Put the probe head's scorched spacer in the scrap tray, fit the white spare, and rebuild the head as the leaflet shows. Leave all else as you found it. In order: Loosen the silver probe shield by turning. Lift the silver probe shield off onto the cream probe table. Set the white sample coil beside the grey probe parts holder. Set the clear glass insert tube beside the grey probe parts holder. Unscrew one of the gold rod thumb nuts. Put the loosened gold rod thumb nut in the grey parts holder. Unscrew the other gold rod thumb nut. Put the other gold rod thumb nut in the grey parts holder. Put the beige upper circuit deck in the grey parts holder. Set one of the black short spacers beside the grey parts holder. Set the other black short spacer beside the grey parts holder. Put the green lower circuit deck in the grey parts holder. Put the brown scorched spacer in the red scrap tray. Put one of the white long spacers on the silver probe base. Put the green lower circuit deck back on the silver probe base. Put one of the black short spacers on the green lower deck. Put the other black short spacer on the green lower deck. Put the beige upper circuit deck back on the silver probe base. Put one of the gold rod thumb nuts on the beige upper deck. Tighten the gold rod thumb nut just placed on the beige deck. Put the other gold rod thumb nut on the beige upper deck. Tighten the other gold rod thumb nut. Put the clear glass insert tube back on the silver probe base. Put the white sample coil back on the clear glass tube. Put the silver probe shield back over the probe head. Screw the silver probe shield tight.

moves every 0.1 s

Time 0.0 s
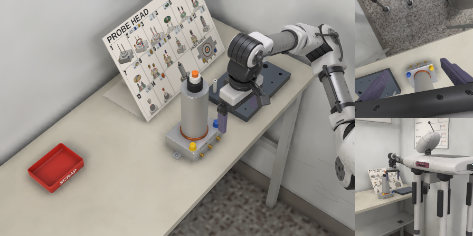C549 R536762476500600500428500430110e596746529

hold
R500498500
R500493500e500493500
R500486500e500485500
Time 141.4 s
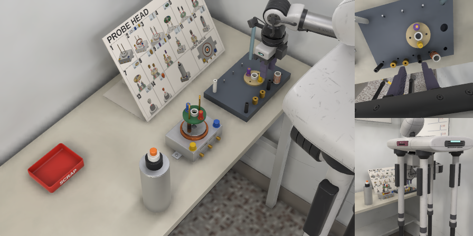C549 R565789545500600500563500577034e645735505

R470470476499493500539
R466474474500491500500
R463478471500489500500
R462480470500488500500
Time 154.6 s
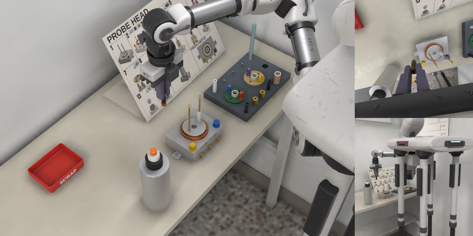C549 R484758492500600499568500573011e570706528

R449506481501507500500e443511492
R451508481500508501500
R451509481500509501500
R451509483500510501500
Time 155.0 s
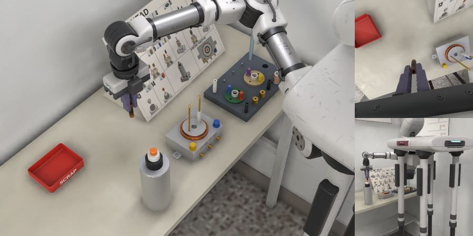C549 R463761484501600500577500564011e547709523

R449511484500511501500
R448514485500511501500
R448516484501511501500
R448518484501511501500
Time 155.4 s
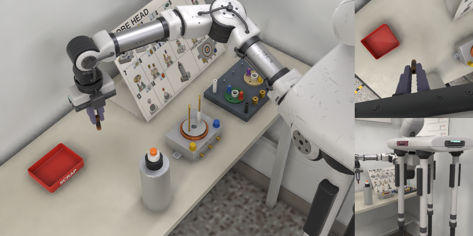C549 R441767478501600500586499551011e527712513

R448520484500510501500
R449523485500509501500
R453528486500508501500
R457532487501507501500
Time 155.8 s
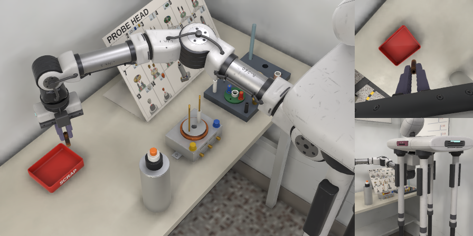C549 R420778472501600499592499540011e509719498

R461537489501505501500
R466540490501504501500
R477536494500503501500
R489528498500502501500
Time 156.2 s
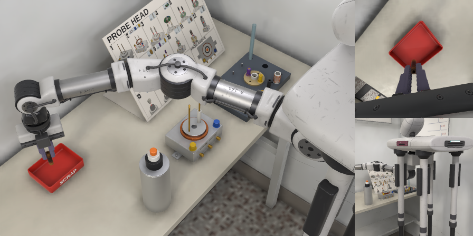C549 R408793469501600500594500535011e497730483

R497515501
R499505501
hold
hold
R501506504
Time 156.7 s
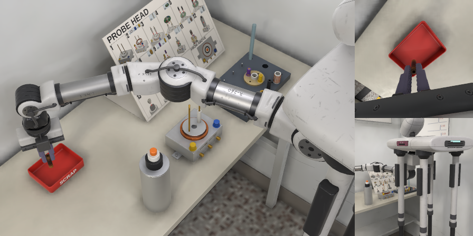C549 R407795469500600500594500534011e497732482

R502512507
R502518506
R501521503
R501518501
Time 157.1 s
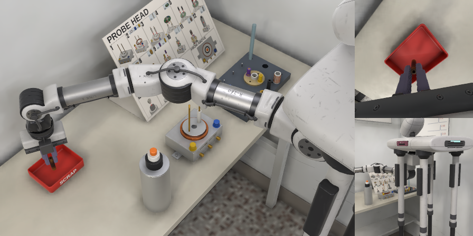C549 R408802471500600500594500534011e497736484

R500512500
R500505500
R500503500500500500514
hold
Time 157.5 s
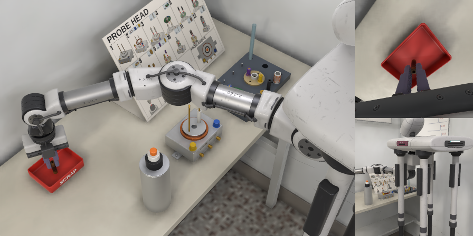C549 R408805471500600500594500534011e497737484

hold
hold
hold
hold
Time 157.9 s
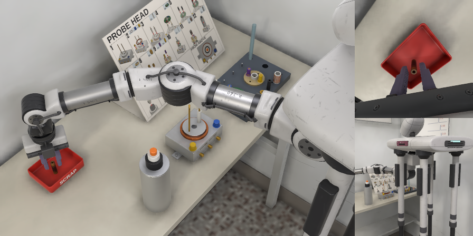C549 R408806471500600500594500534025e497737483

hold
hold
R501491499
R502481499
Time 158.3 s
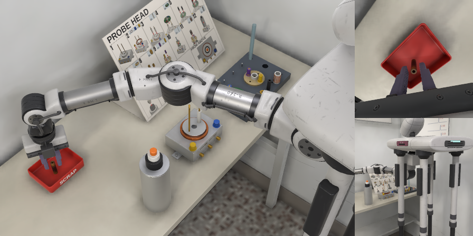C549 R408805471500600500594500534025e497737484

R510476506
R520476515500499500500
R532480524500498500500
R540485528500498500500
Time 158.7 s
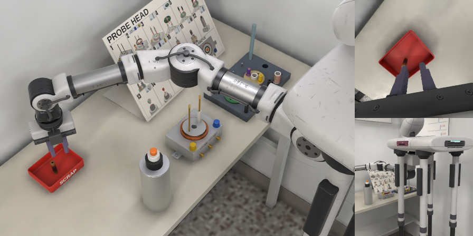C549 R416795476500600500594500535025e505729495

R545490530500497500500
R547492530499496499500
R547493531499495499500
R546494532500494499500
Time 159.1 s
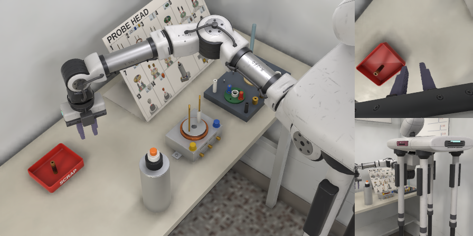C549 R436791488499600500591501540025e523724514

R545495532500493499500
R545496532500492499500e545498528
R546497533500491499500e548500526
R547498533499491499500e549497522
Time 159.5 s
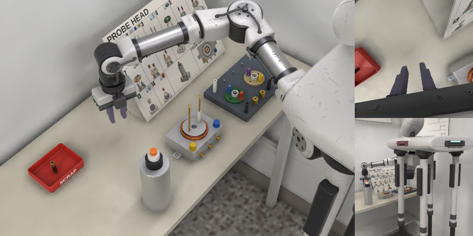C549 R456789502500600501586500551025e543722525

R546498532499491500500e549495518
R545497530500491500500e549497515
R545497530500491499500
R545498531500491499500
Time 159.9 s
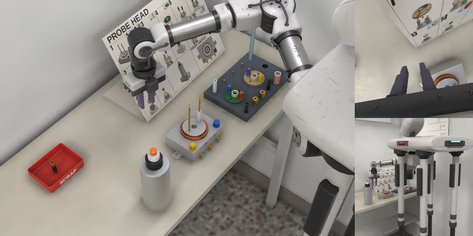C549 R476788514500600500579500562025e565720531

R546500532500492499500
R547501531500492500500
R545503532500493500500
R544504533500494499500
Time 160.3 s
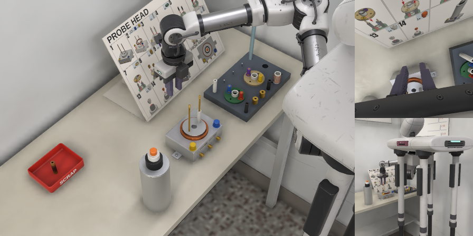C549 R496788527499600500571500571025e586720532

R546504533500495499500
R548503531500496500500
R547505530500497500500
R543508528500497499500
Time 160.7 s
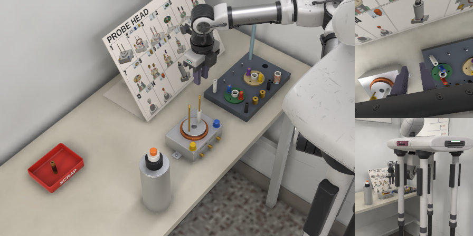C549 R516790540499600500566500575025e606722528

R531512521500498499500
R519513513500499500500
R509509506
hold
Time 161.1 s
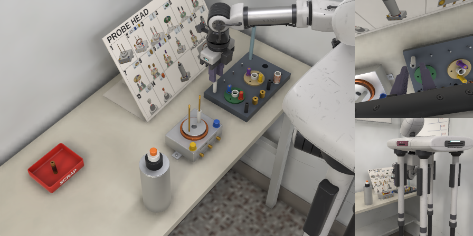C549 R526794546500600500564500576025e614724526

hold
hold
hold
R500507500
R499514500
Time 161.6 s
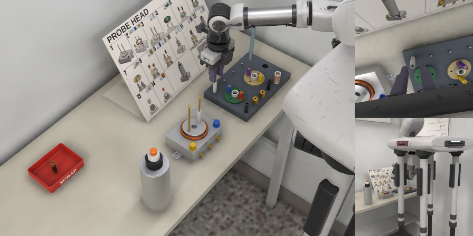C549 R526795546500600500564500576025e614724526

R499515500
R500511500
R500506499
R500503499
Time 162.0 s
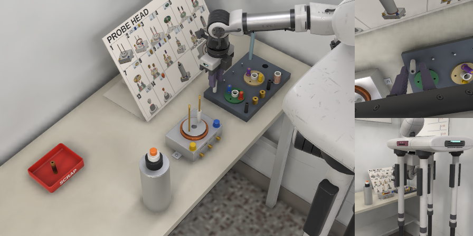C549 R526800546500600500565500576025e613727527

hold
hold
R500500500500500500483
hold
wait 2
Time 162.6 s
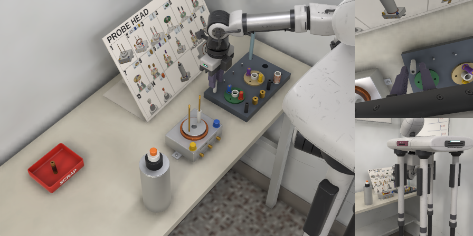C549 R526801546500600500564500576020e613727527

hold
hold
hold
hold
R500488500500500500497
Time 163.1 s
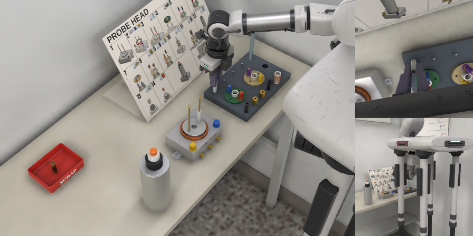C549 R526800546500600500564500576011e613727527

R499475498500500500497
R498461493500500500504e500484497
R497453488
R494450481
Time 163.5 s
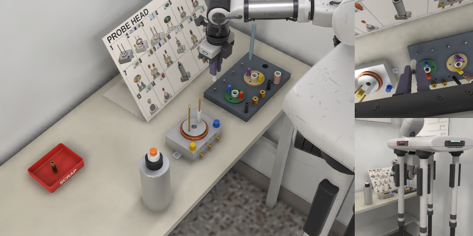C549 R525786543499600500565500576011e614720525

R492453475
R488459467
R485464462
R482469458
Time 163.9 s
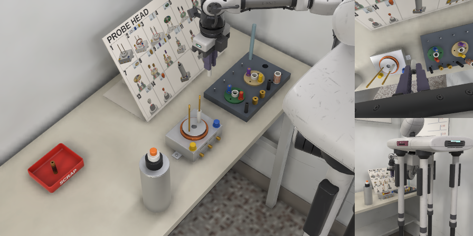C549 R519766528500600500564500576011e610710523

R480473455e478491504
R479478453e472501508
R479484453
R480493452e468492503
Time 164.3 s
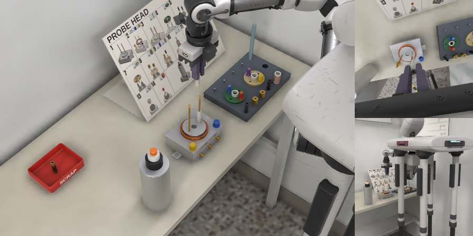C549 R509757508500600500565500576011e600706526

R483501454e468506508
R489511468e474513508
R493516484e485510505
R497512494e494505502
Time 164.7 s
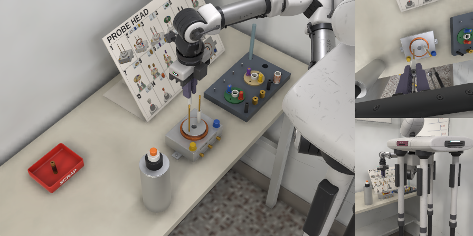C549 R505761497500600500564500576011e589709529

R499504498500500500500e498502501
hold
hold
hold
R501500501
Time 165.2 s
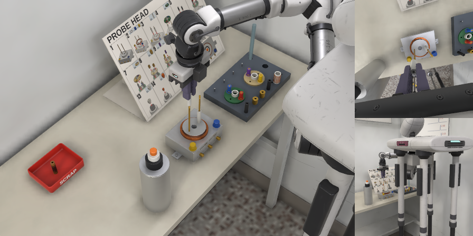C549 R504762496500600500564500576011e589709529

R501501502
R501502502
R500504502
R500504501
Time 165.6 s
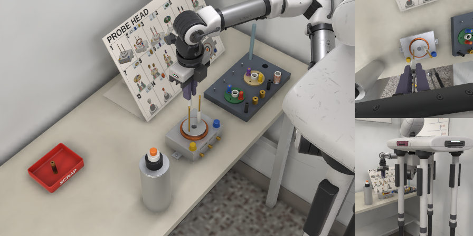C549 R505763497500600500564500576011e589710529

R500504500
R500504500
R499504500
hold
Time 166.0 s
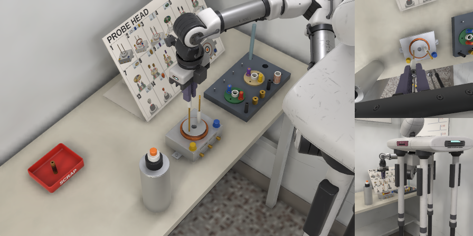C549 R505765497500600500564500576011e589710529

hold
hold
R500508500
R500516500
R500521499
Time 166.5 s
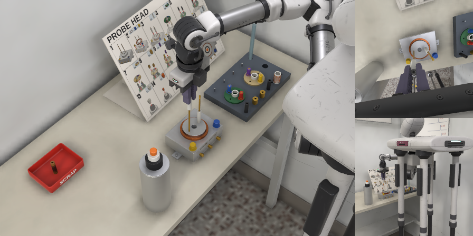C549 R505768497500600500564500576011e589712530

R500523500
R499525501
R500526501
R500526501
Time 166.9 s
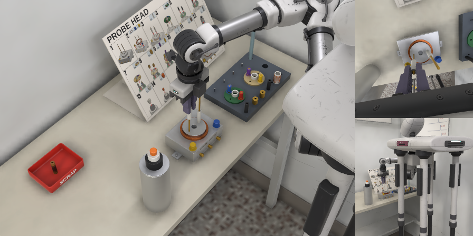C549 R505779497500600500564500577011e588716531

R500526501
R500524501
R500521501
R499516501
